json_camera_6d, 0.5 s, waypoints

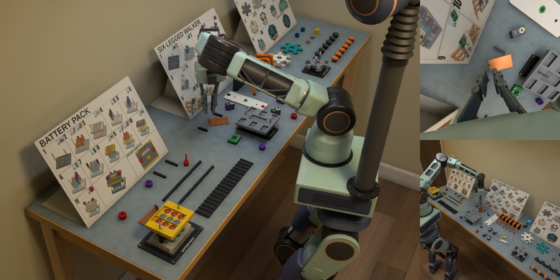R -3 -120 1944, 0 79 61, 98 -12 16, 16. Base. Camera 1173, 1 -79 -61
{"arm": {"position": [-0.003, -0.120, 1.944], "rotation": [-0.203, -0.602, 0.773, 0.979, -0.121, 0.162], "gripper": 0.016}, "base": [0.000, 0.000, 0.000]}

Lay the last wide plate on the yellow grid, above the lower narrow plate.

{"arm": {"position": [-0.003, -0.084, 1.979], "rotation": [-0.205, -0.602, 0.772, 0.979, -0.121, 0.165], "gripper": 0.016}, "base": [0.000, 0.000, 0.000]}
